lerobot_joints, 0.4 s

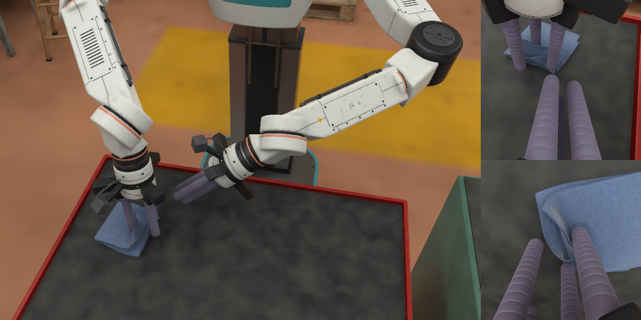R joints 103 15 57 57 -42 -74 -148, 798 -93 980, 15 9 -98, 41 -91 -3, 41. L joints 78 34 95 82 -56 -46 -15, 737 -36 1015, 24 -77 -59, -89 -42 18, 13. Torso joints 794. Camera 1327 205 1766, -68 -14 -72, -20 98 0
{"right_j1.pos": 103.2, "right_j2.pos": 14.7, "right_j3.pos": 57.2, "right_j4.pos": 57.3, "right_j5.pos": -42.1, "right_j6.pos": -74.5, "right_j7.pos": -148.0, "right_grip.pos": 35, "left_j1.pos": 78.1, "left_j2.pos": 33.8, "left_j3.pos": 95.0, "left_j4.pos": 82.1, "left_j5.pos": -56.3, "left_j6.pos": -46.1, "left_j7.pos": -15.0, "left_grip.pos": 11, "t1.pos": 794.0}

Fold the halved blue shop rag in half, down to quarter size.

{"right_j1.pos": 103.1, "right_j2.pos": 10.6, "right_j3.pos": 54.9, "right_j4.pos": 53.8, "right_j5.pos": -41.7, "right_j6.pos": -79.0, "right_j7.pos": -145.2, "right_grip.pos": 35, "left_j1.pos": 81.1, "left_j2.pos": 35.0, "left_j3.pos": 91.4, "left_j4.pos": 89.5, "left_j5.pos": -73.9, "left_j6.pos": -43.0, "left_j7.pos": 4.4, "left_grip.pos": 11, "t1.pos": 792.1}
